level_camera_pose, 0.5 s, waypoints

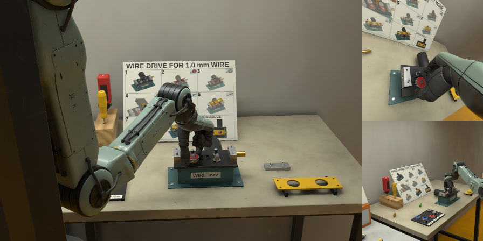R 29 606 1075, 0 100 0, 54 0 84, 27, tips 20 25 148, 19 88 150, 8 53 79, -14 50 71. Base. Camera 699, 0 42 91, 100 1 0
R507652519500600500554500584027t500500500i500500500m500500500r500500500 B500500500

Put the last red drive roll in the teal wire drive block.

R505643518500600500555500584029t500497500i500501500m500499509r500498509
